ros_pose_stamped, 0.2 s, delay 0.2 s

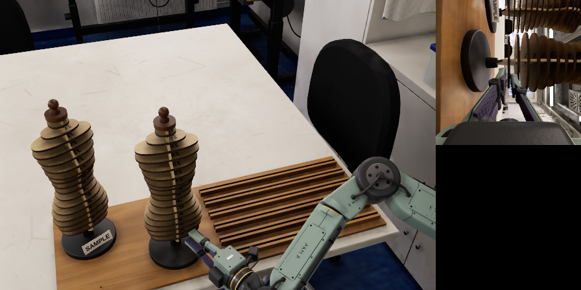R 208 718 80, 57 82 0, 0 0 100, 9. Base. Camera -487 493 950, 76 18 -62, 23 -97 0
pose: {position: {x: 0.2079, y: 0.7180, z: 0.0803}, orientation: {x: 0.209, y: 0.676, z: 0.675, w: 0.211}}
gripper: {position: 0.0087}
base: {forward: 0.0000, left: 0.0000, turn_left: 0.000}

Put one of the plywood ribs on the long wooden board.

pose: {position: {x: 0.2203, y: 0.7355, z: 0.0801}, orientation: {x: 0.208, y: 0.676, z: 0.675, w: 0.209}}
gripper: {position: 0.0093}
base: {forward: 0.0001, left: 0.0000, turn_left: 0.000}
